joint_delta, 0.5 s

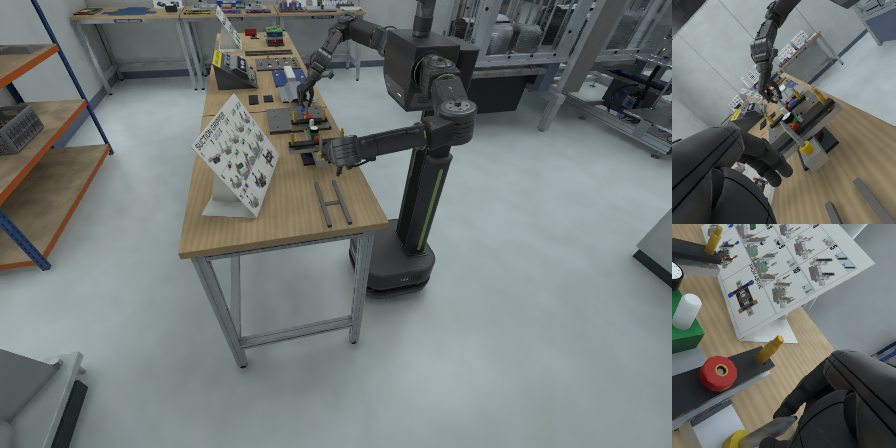R joints 108 72 -122 132 54 -47 52, 444 -218 1034, 1 2 -100, 93 37 1, 6, tips 13 26 104, 13 52 105, 6 37 60, -8 34 54, -18 33 48. L joints 83 77 -93 82 148 -80 -95, 445 355 1070, 0 -34 -94, -1 94 -34, 52, tips 13 -7 105, 20 -71 106, 6 -72 105, -9 -34 55, -18 -33 50. Torso joints 806. Base. Camera 655 1177 1595, -19 -71 -67, -97 23 2

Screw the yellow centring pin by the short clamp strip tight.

R499499500499499500501494t491507500i510493500m500500499r500500500l500500500 L500499500499500500500501t500500500i500500500m500500500r500500500l500500500 B500500500
